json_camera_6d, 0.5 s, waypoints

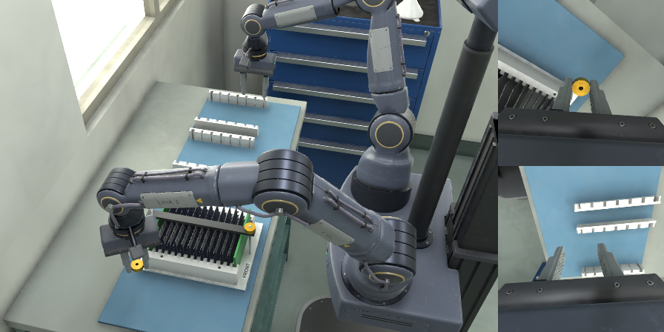R 16 -217 1521, -1 73 68, -97 -16 16, 50. L -239 209 1116, -1 73 68, -96 19 -21, 25. Base. Camera 1058, 0 -73 -68
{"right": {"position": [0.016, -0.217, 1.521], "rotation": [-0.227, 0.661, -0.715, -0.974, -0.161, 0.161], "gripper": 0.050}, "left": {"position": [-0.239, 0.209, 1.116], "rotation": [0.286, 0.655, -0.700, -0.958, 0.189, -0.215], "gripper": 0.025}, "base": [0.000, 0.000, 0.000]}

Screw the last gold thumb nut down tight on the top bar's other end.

{"right": {"position": [0.016, -0.217, 1.522], "rotation": [-0.227, 0.661, -0.715, -0.974, -0.160, 0.161], "gripper": 0.050}, "left": {"position": [-0.236, 0.112, 1.199], "rotation": [0.532, 0.577, -0.620, -0.847, 0.357, -0.394], "gripper": 0.000}, "base": [0.000, 0.000, 0.000]}
